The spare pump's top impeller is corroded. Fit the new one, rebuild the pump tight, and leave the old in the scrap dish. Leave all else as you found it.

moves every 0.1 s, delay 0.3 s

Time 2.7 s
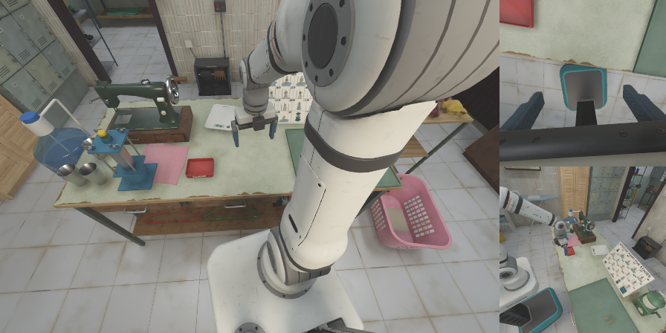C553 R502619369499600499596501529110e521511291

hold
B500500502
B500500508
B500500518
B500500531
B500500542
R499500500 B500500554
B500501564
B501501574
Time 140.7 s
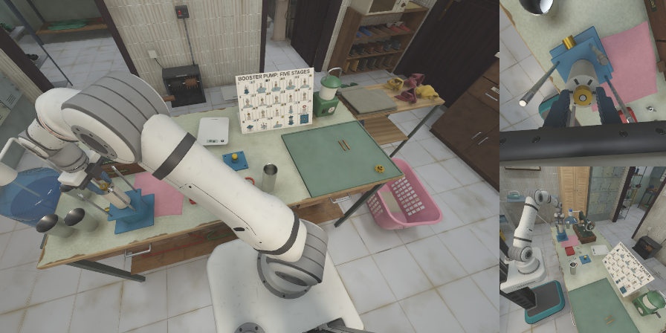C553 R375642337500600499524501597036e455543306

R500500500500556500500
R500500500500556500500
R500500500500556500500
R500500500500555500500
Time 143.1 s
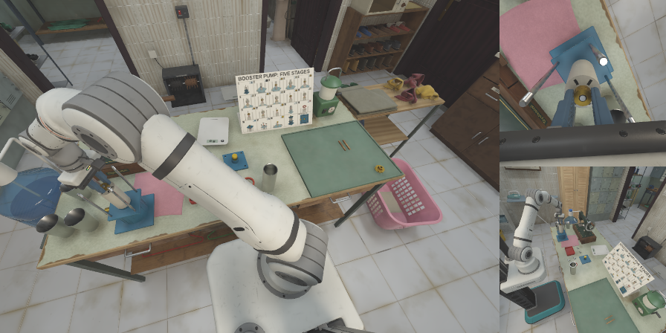C553 R378642334500600501485501401023e455543306

R500500499500448500500
R500500499500446500500
R499500500500447500500
R499500500500447500500
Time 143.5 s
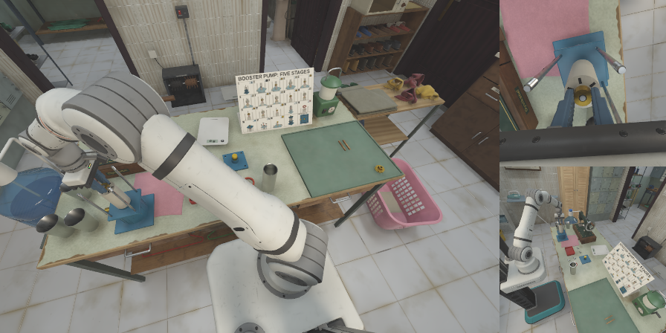C553 R378642335499600501524501403022e455543306

R499500500500447500500
R500500499500446501500
R500500499500446501500
R500500500500447500500
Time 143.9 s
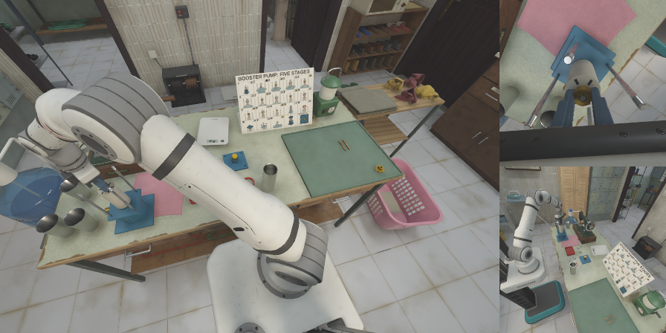C553 R378642336499600500586500448022e454543306

R500500500500447500500
R500500499500446500500
R500500499500446500500
R499500500499447500500
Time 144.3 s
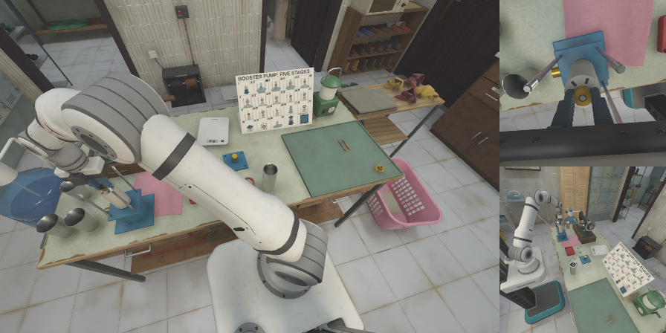C553 R377642337499600500597501523022e455543306

R499500500499447500500
R500500500500446500500
R500500500500446500500
R500500500500447500500
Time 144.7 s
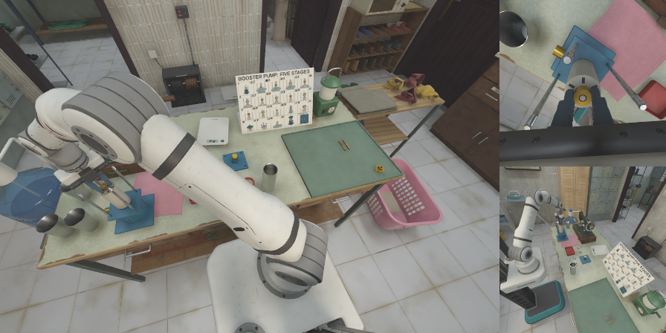C553 R376642337500600499553501585022e455543306

R500501500500447500500
R500501500500446500500
R500501500500446500500
R500501500500447500500
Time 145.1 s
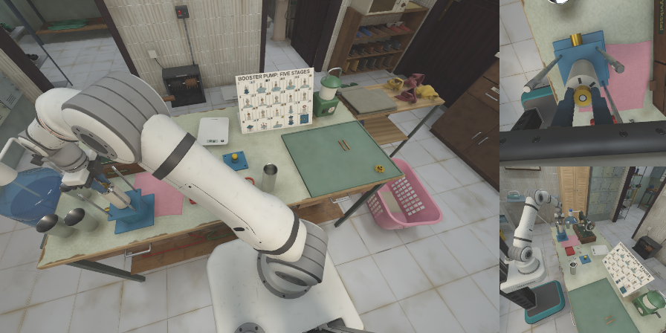C553 R375642336501600499477501597022e455543306

R500501500500447500500
R500501500500446500500
R500501500500446500500
R500501500500447500500
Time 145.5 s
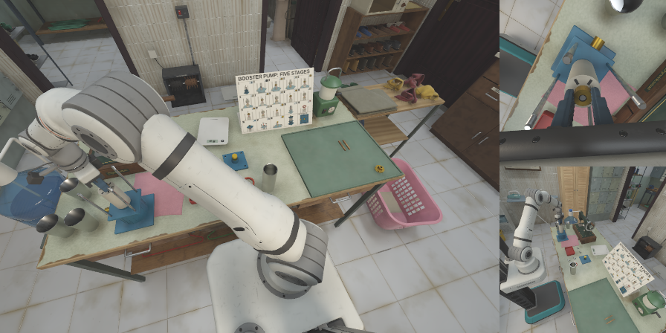C553 R375642335501600500415501553022e455543306

R499501500500447500500
R499501500500447500500
R500501499500446500500
R500501499500450500500
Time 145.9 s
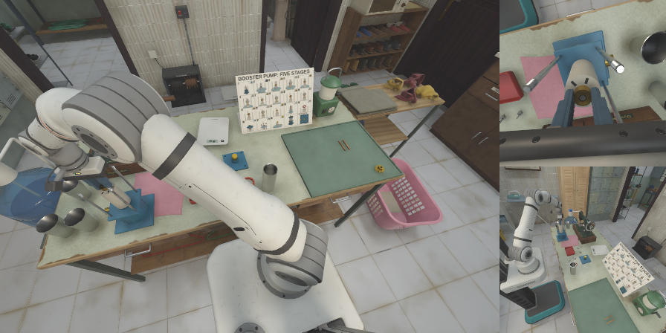C553 R376642334501600501402501478022e455543306

R500501500500468500500
R500501500500488500514
hold
hold
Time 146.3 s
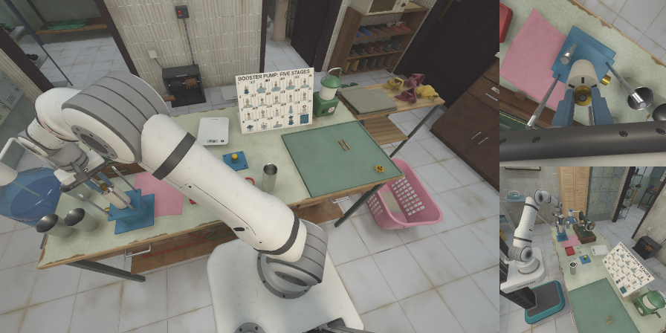C553 R377642334500600501442501419022e455543306

hold
R500500500500501500500
R500499500500508500500
R500499500500517500500
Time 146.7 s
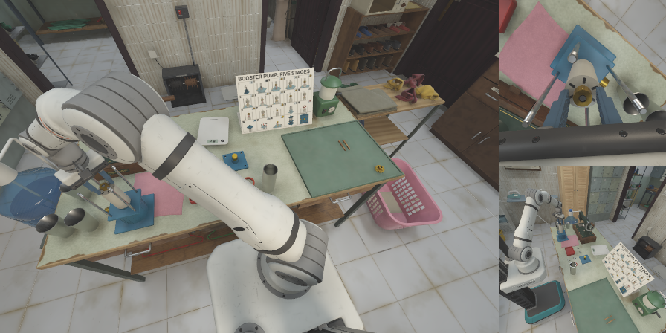C553 R377642334500600501445501416036e455543306

R500499500500533500500
R500499500500548500500
R500499500500555500500
R500500500500556500500
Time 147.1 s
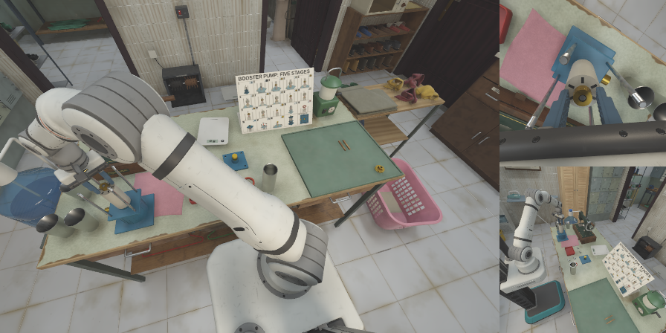C553 R377642334500600501432501427036e455543306

R500500500500556500500
R500500500500556500500
R500500500500555500500
R500500500500555500500
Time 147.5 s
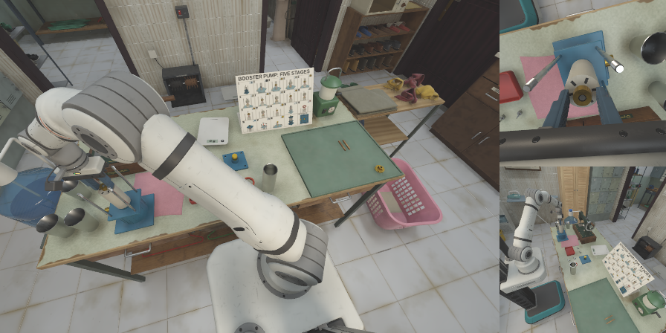C553 R375642334501600500400501497036e455543306

R500500499500556500500
R500500499500556500500
R501500500500556500500
R501500500500556500500
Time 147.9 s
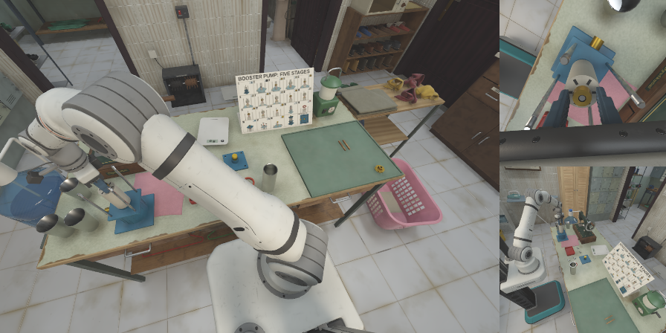C553 R375642335501600500429501571036e455543306

R500500500500556500500
R500499500500556500500
R500499500499556500500
R500499500499556500500
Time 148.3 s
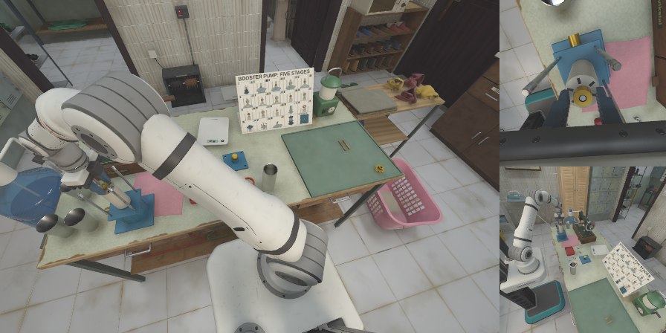C553 R375642337500600499504501600036e455543306

R500500500500556500500
R500500500500555500500
R500500500500555500500
R500500501500556500500
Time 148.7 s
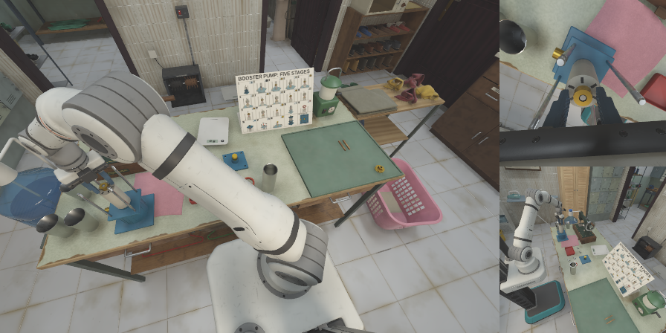C553 R376642337500600499575501566036e455543306

R500500500500556500500
R500499500500556500500
R501499500500556500500
R501500500500556500500
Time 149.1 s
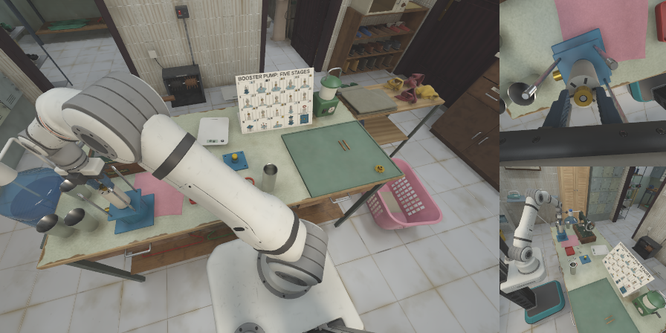C553 R378642337499600499600501490036e455543306

R500500499500556500500
R500500499500556500500
R500500499500556500500
R500500500500552500500
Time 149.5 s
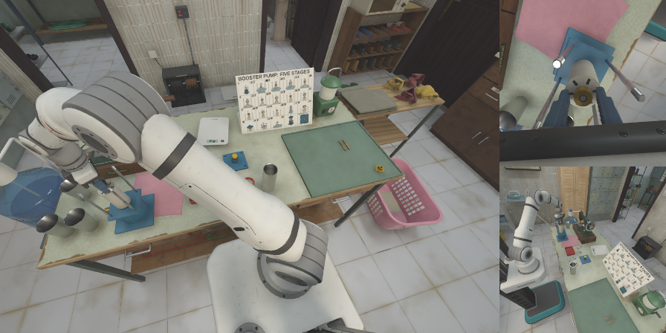C553 R378642336499600500561501421036e455543306

R500499500500533500500
hold
hold
hold
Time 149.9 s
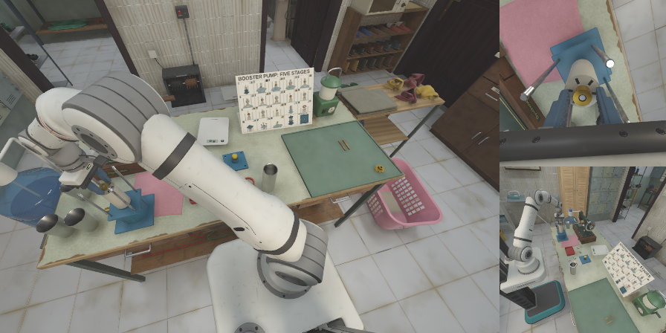C553 R378642334500600501489501401036e455543306

R500500500500500500464
hold
hold
hold
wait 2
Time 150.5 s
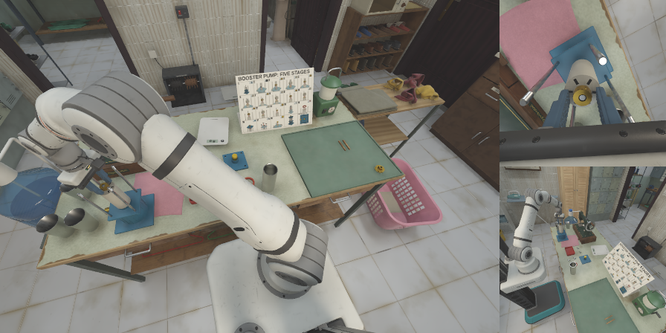C553 R378642334500600501485501401036e455543306

R500500500500488500500
R500500500500466500500
R500500499500451500500
R500500499500446500500
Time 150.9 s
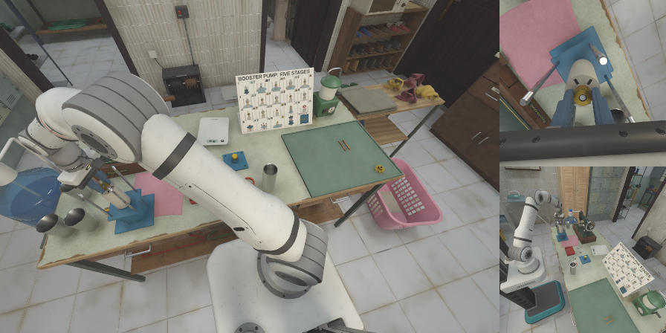C553 R378642334500600501485501401024e455543306

R500500500500445500500
R500500500500444500500
R500500500500444500500
R500500500500444500500
